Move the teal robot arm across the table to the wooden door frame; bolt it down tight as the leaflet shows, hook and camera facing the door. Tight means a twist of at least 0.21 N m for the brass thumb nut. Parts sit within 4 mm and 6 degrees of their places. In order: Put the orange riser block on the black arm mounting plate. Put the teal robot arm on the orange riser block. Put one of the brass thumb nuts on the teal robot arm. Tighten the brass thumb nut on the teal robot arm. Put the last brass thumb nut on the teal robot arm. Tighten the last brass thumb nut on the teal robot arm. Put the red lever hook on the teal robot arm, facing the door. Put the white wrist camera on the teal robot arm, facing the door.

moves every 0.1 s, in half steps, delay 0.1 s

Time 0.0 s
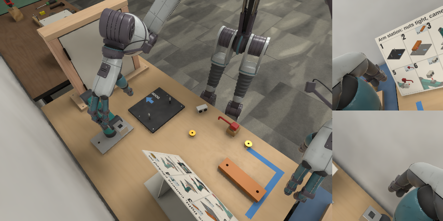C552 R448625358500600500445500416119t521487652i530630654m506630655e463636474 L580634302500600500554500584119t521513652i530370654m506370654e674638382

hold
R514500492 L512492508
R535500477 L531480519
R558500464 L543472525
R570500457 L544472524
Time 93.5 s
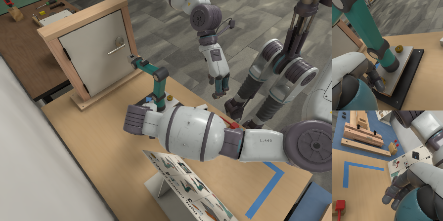C552 R538640386501600501515501401048t521524654i533593655m509592655e479540502 L473674367500600500504500400029t525476633i525408635m509445593e574607306

R550570476498554501500e508660453
R551574475498556501500e517656435
R553574473498556504500e528652426
R555572476500556503500e542648421
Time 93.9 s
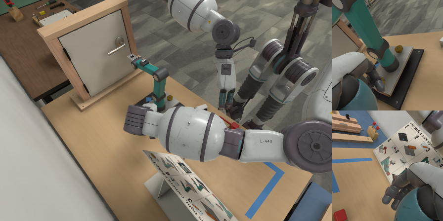C552 R547651382501600501484501401048t521524654i533593655m509592655e480571493 L473674367500600500504500400029t525476633i525408635m509445593e574608306

R559572481500556503500e552640418
R558570482500554503500e560632421
R552566485501550504500e565618428
R538552487502540503500e558590444
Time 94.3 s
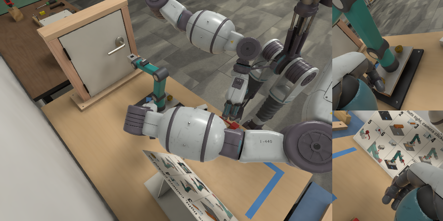C552 R559667377502600499443500418048t521524654i533593655m509592655e489599478 L473674367500600500504500400029t525476633i525408635m509445593e574608306

R529540492502528503500e544564460
R515522496501514502500e524536476
Re510514490
R500502500
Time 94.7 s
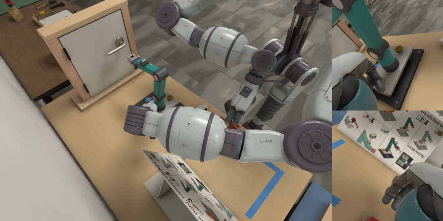C552 R565675375501600500427500432048t521524654i533593655m509592655e498613470 L473674367500600500504500400029t525476633i525408635m509445593e574608306

hold
hold
hold
L500500500
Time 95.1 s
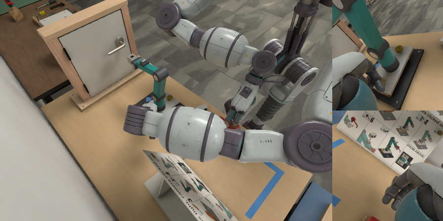C552 R565676375500600500427500432048t521524654i533593655m509592655e498613470 L473674367500600500504500400029t525476633i525408635m509445593e574608306

R500502500 L500502500
hold
hold
hold
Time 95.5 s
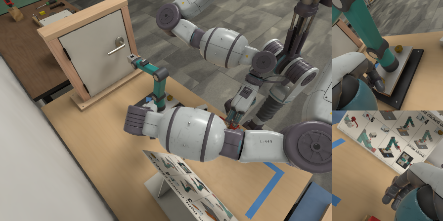C552 R565676375500600500427500432048t521524654i533593655m509592655e498613470 L473675367500600500504500400029t525476633i525408635m509445593e574608306

R500520500
R500540500500502500500
R500552500e512520503
R500552500e510514503
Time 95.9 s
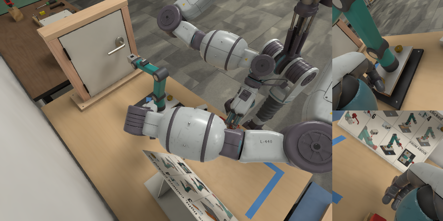C552 R566681375500600500426500432048t521524654i533593655m509592655e499615471 L473675367500600500504500400029t525476633i525408635m509445593e574608306

R500546500498500501500e510514503
R500540500e511514504
R500524500
hold
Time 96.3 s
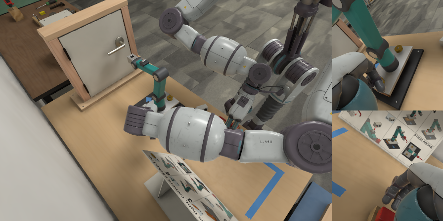C552 R566690375500600500426500432048t521524654i533593655m509592655e501618471 L473675367500600500504500400029t525476633i525408635m509445593e574608306

hold
hold
R500502500t500505500i500495500m500496500
R499504498t500506500i500494500m500495500
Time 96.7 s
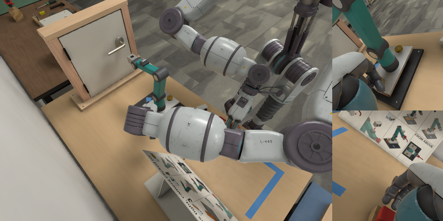C552 R565691375500600500426500432048t521524654i533593655m509592655e502619471 L473675367500600500504500400029t525476633i525408635m509445593e574608306

Rt500506500i500494500m500495500
Rt500506500i500493500m501495500
Rt500505500i500493500m501495500
Rt500505500i500493500m500495500
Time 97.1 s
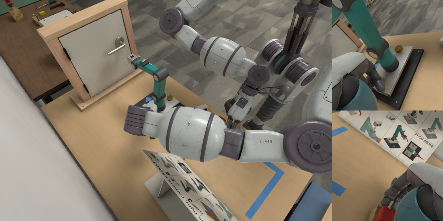C552 R565691374500600500426500432033t522532654i533584655m509585655e502619472 L473675367500600500504500400029t525476633i525408635m509445593e574608306

Rt500505500i500493500m500495500
Rt500501500i500496500m500495500
Ri500499499m500495500
Rt501508498i500495498m500498499
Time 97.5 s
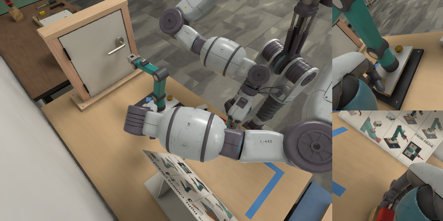C552 R565691374500600500426500432026t521533654i534579656m509580655e502619472 L473675367500600500504500400029t525476633i525408635m509445593e574608306

R501498502t501518495i499491497m499495497
R503490500t502525493i498487497m499492496
R502470499t503526492i498486496m499490496
R502450499e490482490
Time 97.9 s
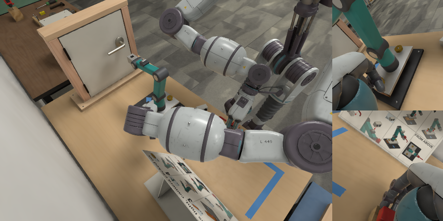C552 R565690375500600500426500432023t521536653i534578655m509580654e502619472 L473675367500600500504500400029t525476633i525408635m509445593e574608306

R500446500e488480489
R503456500e491484489
R503478500
R500490500
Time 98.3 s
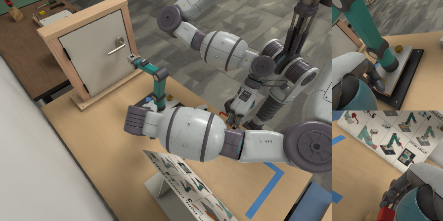C552 R566680375500600499426500432022t521536653i534578655m509580654e500616470 L473675367500600500504500400029t525476633i525408635m509445593e574608306

hold
hold
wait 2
R481480508
R461456518
